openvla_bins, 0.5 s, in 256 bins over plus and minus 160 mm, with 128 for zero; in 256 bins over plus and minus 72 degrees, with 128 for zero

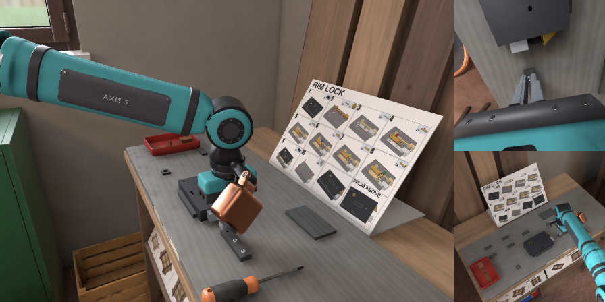R 1 152 694, 0 91 41, 90 -17 40, 8. Camera 478, 0 -91 -41

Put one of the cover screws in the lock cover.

128 119 127 128 128 128 13
